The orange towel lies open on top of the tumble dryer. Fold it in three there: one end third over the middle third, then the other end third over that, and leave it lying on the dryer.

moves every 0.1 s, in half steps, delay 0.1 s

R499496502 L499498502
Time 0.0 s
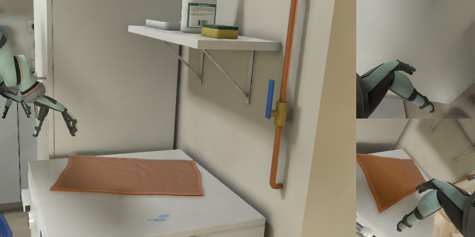C515 R417591541500600500592500538081t513490603i518589604m503590605e360490502 L333623698500600500408500462081t513510603i518411604m503411605e238575687

R501498503
R505502503500502496500
R508510503501506491500
R511518502502510489500
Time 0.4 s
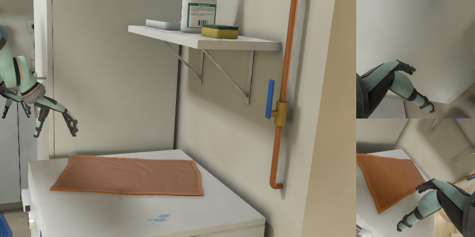C515 R418592541503600501593497536081t513490603i518589604m503590605e358495500 L333623698500600500408500462081t513510603i518411604m503411605e238575687

R512528503501512487500e459596464
R508536505500514488500e447618464
R498542506500516496500e446624480
R491546514499516502500e445626494
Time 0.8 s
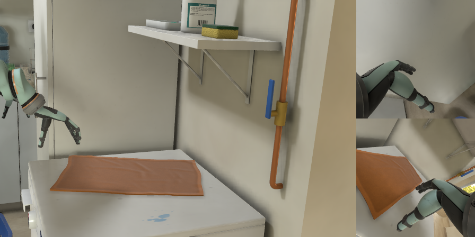C515 R419600541510600501596490526081t513490603i518589604m503590605e348518493 L333623698500600500408500462081t513510603i518411604m503411605e238575687

R486546519500512504500e451618507 L501500503
R483538523500508507500e455598514
R484530521500506507500e468574517
R490516515501502506500e484542514
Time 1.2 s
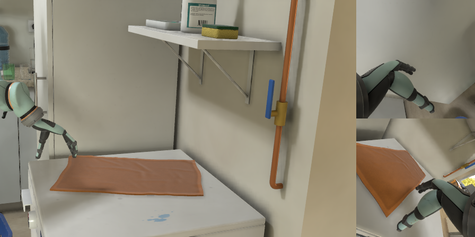C515 R416609545506600500598494519081t513490603i518589604m503590605e340537495 L333623698500600500408500462081t513510603i518411604m503411605e238575687

R495506508
hold
hold
hold
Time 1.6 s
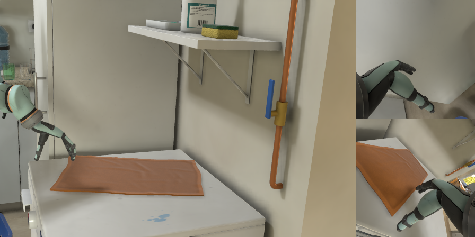C515 R415611546504600501598496519081t513490603i518589604m503590605e338542497 L333623698500600500408500462081t513510603i518411604m503411605e238575687

hold
R501496503
R501494503
hold
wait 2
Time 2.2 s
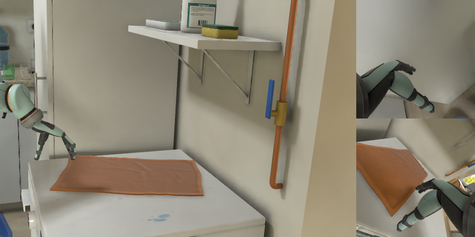C515 R415611546504600501598496519081t513490603i518589604m503590605e338542497 L333623698500600500408500462081t513510603i518411604m503411605e238575687

R501496503 L501500503
Re501504498 L501506503e501508491
Re502506497 L501510503e501516487
Re503504495 L500516500e501522487
Re504504493 L499520502e500526488
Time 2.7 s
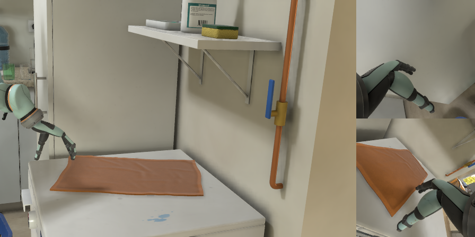C515 R415611546504600501598496519081t513490603i518589604m503590605e338542496 L333625698500600500408500462081t513510603i518411604m503411605e238577686

Re505504492 L501524503e500530488
R501494503e505504492 L501528503e502534489
Re505502492 L499532502e501536491
Re505502492 L500536500e501538491
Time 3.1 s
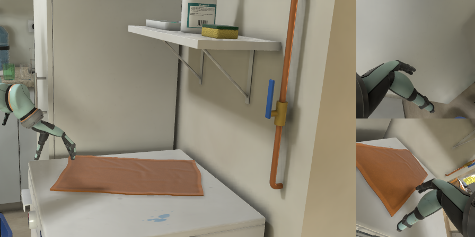C515 R415610546504600501598496519081t513490603i518589604m503590605e339543495 L333632698500600500408500462081t513510603i518411604m503411605e238583683

Re505502492 L502536501e504540490
Re504502493 L501538503e504540490
Re504502493 L501540503e501540491
Re503502495 L501540503e503540492
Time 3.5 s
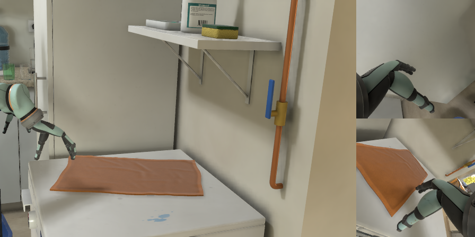C515 R415610546504600501598496519081t513490603i518589604m503590605e340544493 L333642698500600500408500462081t513510603i518411604m503411605e239594681

Re502504497 L499538502e503540492
Re499508497 L499536502e501540491
Re497510498 L499534502e503536492
Re496512500 L499532502e502532494
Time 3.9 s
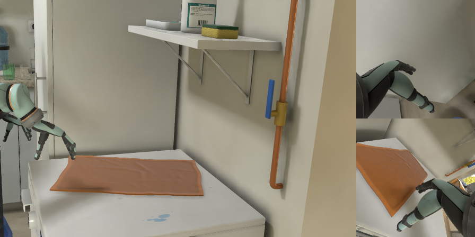C515 R415610546504600501598496519081t513490603i518589604m503590605e340545492 L333650698500600500408500462081t513510603i518411604m503411605e239601679

Re496514500 L501530503e503528495
R502500501e496514500 L501526503e503524495
Re497512501 L500520500e502518494
R499498502e497510501 L500514500e503514492
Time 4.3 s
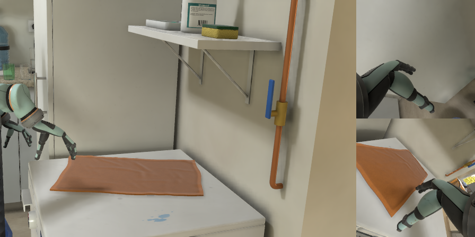C515 R416610546504600501598496519081t513490603i518589604m503590605e339548492 L333657698500600500408500462081t513510603i518411604m503411605e239607678

R499498502e497508501 L501510503e503510492
Le502506494
hold
hold
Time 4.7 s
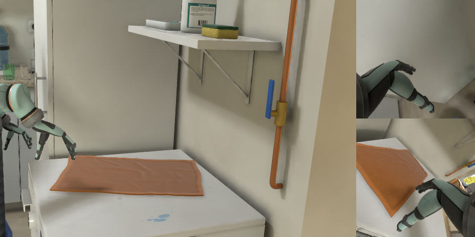C515 R416610546504600501598496519081t513490603i518589604m503590605e338550492 L333659698500600500408500462081t513510603i518411604m503411605e240610676

hold
R498520506500502500500t500505501i500495501m500494500 L500500500
R496544510t500511501i500489501m500489500
R497554512500502500500t500511501i500488501m500488500
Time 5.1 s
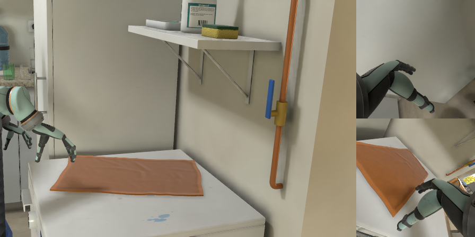C515 R415614547504600501598496518081t513492604i518586605m503587605e339551492 L333659698500600500408500462081t513510603i518411604m503411605e240610676

R497558512500504500500t500512500i500488500m500488500
R497552508t500511500i500489500m500488500
R497542505t500512500i500489500m500488500
R498532503t500513500i500489500m500488500
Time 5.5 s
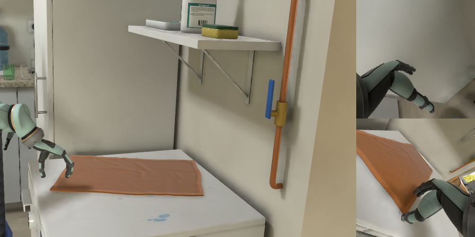C515 R415627549504600501599496516048t513508605i518569606m503570605e341561494 L333659698500600500408500462081t513510603i518411604m503411605e240610676

R499522502t500504500i500498500m500499500
R499510502t501514498i500492499m500496499
Rt500501500i500497500m500496500
Ri500498500m500497500
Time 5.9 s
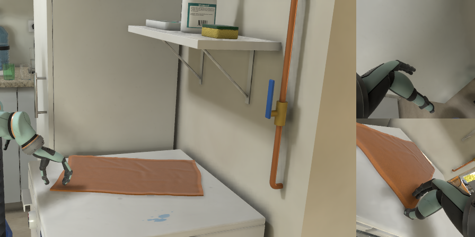C515 R415631549504600501599496516032t513518604i518562605m503565605e341564494 L333659698500600500408500462081t513510603i518411604m503411605e240610676

Rt500509498i500492498m500495499
Rt500499500i500499500m500499500
R499500502t500509498i500494499m500497499
R500504500t500496501i500504501m500501501
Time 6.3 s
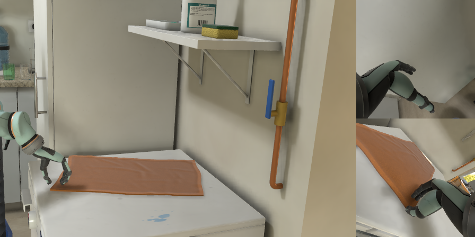C515 R415631549504600501599496516025t513521604i518557605m504560605e341564494 L333659698500600500408500462081t513510603i518411604m503411605e240610676

R502504501
R501504503
R499504502
R499504502
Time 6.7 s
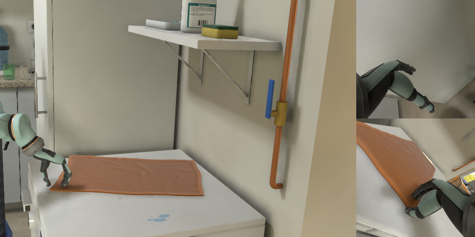C515 R415632549504600501599496516029t513519604i518560605m503561605e341566495 L333659698500600500408500462081t513510603i518411604m503411605e240610676

R499504502
R502504501
R502504501
R499504502
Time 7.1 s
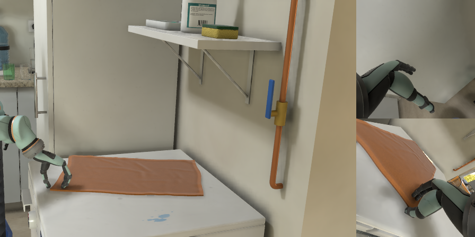C515 R415633549504600501599496516029t513519604i518560605m504560605e341567495 L333659698500600500408500462081t513510603i518411604m503411605e240610676

R499496502
Rt500499500
hold
hold
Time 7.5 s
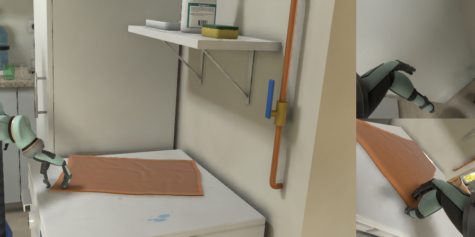C515 R415633549504600501599496516030t513518604i518561605m504561605e341567495 L333659698500600500408500462081t513510603i518411604m503411605e240610676

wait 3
R499500502
R502502501t500505500i500495500m500495500
R503500502
R505500503t500505500i500495500m500495500
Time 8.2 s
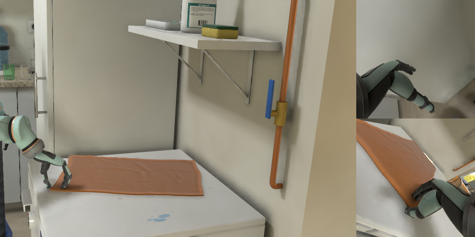C515 R415633549504600501599496516026t513520604i518559605m504559605e341567495 L333659698500600500408500462081t513510603i518411604m503411605e240610676

R506502502t500504500i500495500m500495500
R506502502t500504500i500495500m500495500
R506502502t500504500i500495500m500496500
R506502502t500504500i500495500m500495500
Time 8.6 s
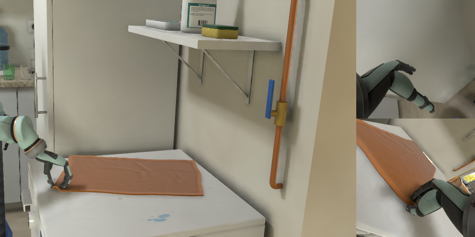C515 R417633549504600501599495516013t513526604i518551605m504552605e342567495 L333659698500600500408500462081t513510603i518411604m503411605e240610676

R506502502t500504500i500495500m500496500
R506502502t500504500i500495500m500496501
R506502502t500505500i500495500m500496501
R503502502t500505500i500495500m500496501
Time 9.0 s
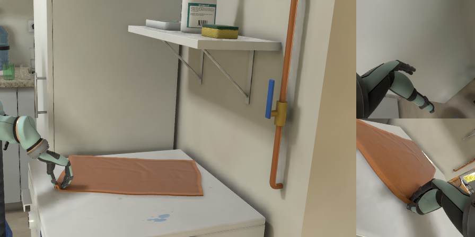C515 R418633549504600501599496516004t513529605i518545605m504546605e344567495 L333659698500600500408500462081t513510603i518411604m503411605e240610676

Rt499506500i500495500m500496501
Rt499502499i500495499m500495500
Ri500494499
Rt501518494i499491496m500495497
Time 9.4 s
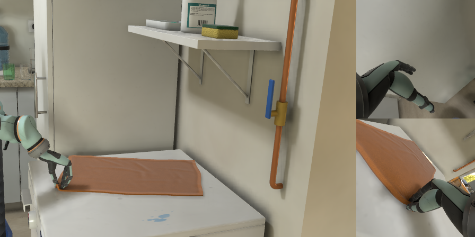C515 R419633550505600501599495517003t513527606i518542605m503542606e344567495 L333659698500600500408500462081t513510603i518411604m503411605e240610676

Rt503530488i498484492m501492495
R497502501t504538481i497479488m501490493
hold
hold
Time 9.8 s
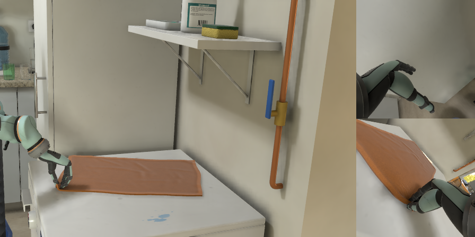C515 R418633550504600501599496516000t513530605i518542605m503542605e344567495 L333659698500600500408500462081t513510603i518411604m503411605e240610676

R500502500
R503488502
R508472503
R518454502499502502500
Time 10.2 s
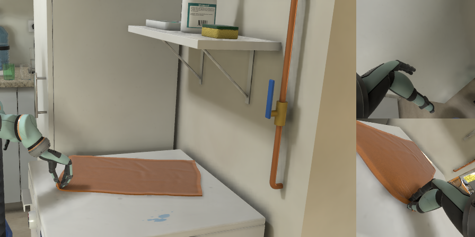C515 R419632550504600501599496516000t513530605i518542605m502542605e344567495 L333659698500600500408500462081t513510603i518411604m503411605e240610676

R528436501499504502500m502490494
R543428503499506502500
R558430506
R570440506500504500500
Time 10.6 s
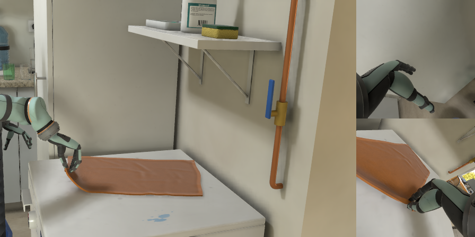C515 R427618550503600500599497513000t513530605i518542605m502542605e351557495 L333659698500600500408500462081t513510603i518411604m503411605e240610676

R579454505500504500500
R587468505499504502500
R589480504500506500500
R589496504500506500500
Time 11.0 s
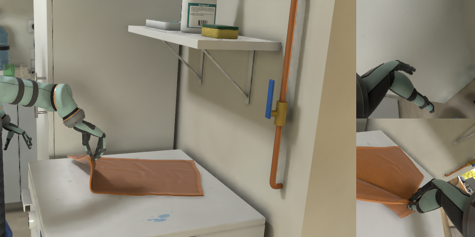C515 R448610551502600500600498509000t513530605i518542605m501542605e368550501 L333659698500600500408500462081t513510603i518411604m503411605e240610676

R588514506500504500500
R583532507500504500500
R573550508500504500500
R557558507498504499500
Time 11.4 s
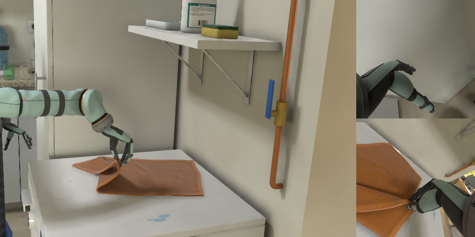C515 R466616551500600501600500506000t513531605i518542605m501542605e380566511 L333659698500600500408500462081t513510603i518411604m503411605e240610676

R536560506498504499500
R521554504498504499500
R511544502
R503528502500502500500
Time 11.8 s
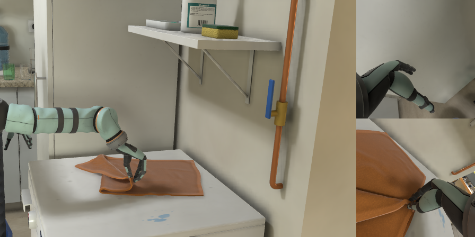C515 R473628552500600500600500503000t513531605i518542605m501542605e384575518 L333659698500600500408500462081t513510603i518411604m503411605e240610676

R499510502
hold
hold
hold
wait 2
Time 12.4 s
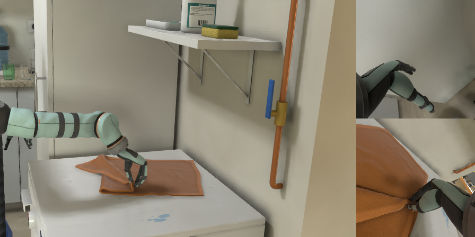C515 R473630552499600500600501503000t513531605i518542605m501542605e384576519 L333659698500600500408500462081t513510603i518411604m503411605e240610676

R497496501
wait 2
Rt504535482i497479489m503490495
Rt503525489i498487494m502496497
Rt501504497i499505499m502509500
Rt500489499i500516500m501517501
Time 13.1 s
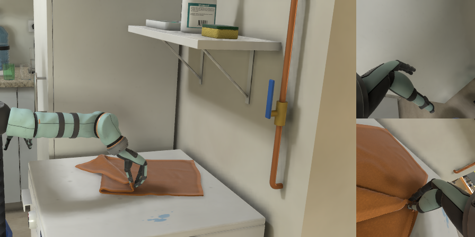C515 R473630552499600500600501503000t513531605i518542606m502542605e384576518 L333659698500600500408500462081t513510603i518411604m503411605e240610676

Rt500486499i499518500m501516500
Rt500484500i499517499m501513500
Rt500493500i499507500m501506500
Ri500502500m500502500
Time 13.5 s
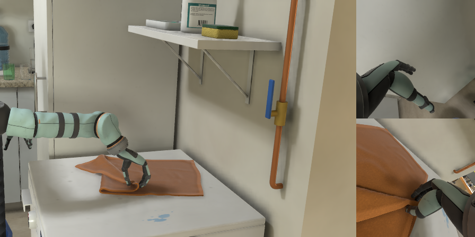C515 R473630552499600500600501503027t513520604i518559605m503559605e384576518 L333659698500600500408500462081t513510603i518411604m503411605e240610676

R498494499
R500494500i500499500
R502494501t500501500i500499500
R505494503
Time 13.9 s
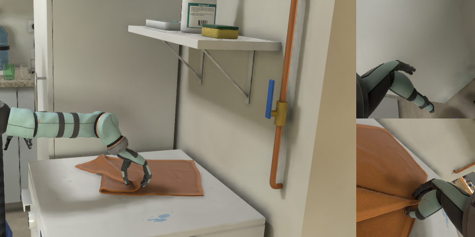C515 R473630552499600500600501503031t513517604i518561605m503561605e384576519 L333659698500600500408500462081t513510603i518411604m503411605e240610676

R508488503
R509468501
R507446504
R489432517500496500500
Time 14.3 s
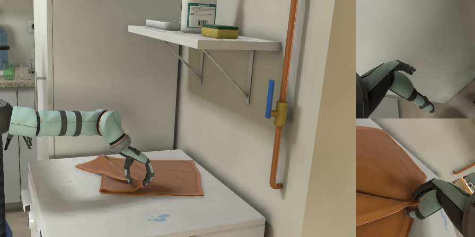C515 R475627552499600500600501503030t513518604i518561605m503561605e386575519 L333659698500600500408500462081t513510603i518411604m503411605e240610676

R466432531498494499500
R442452544499488497500
R424474554501484498500
R417486557501484498500
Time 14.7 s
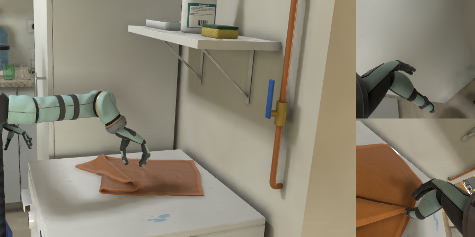C515 R469615558501600500600499508030t513518604i518561605m503561605e384569515 L334659698500600500408500462081t513510603i518411604m503411605e240610676

R416490558501484498500
R416490558502484501500
R414490557502484501500
R414492557501484498500
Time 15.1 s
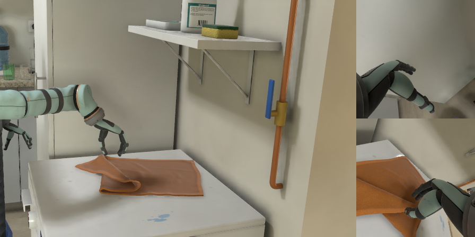C515 R451613570502600500598498520030t513518604i518561605m503561605e379565510 L333659698500600500408500462081t513510603i518411604m503411605e240610676

R417492557501484498500e490508496
R425492552502486501500
R434492546502488501500
R446494537500490500500
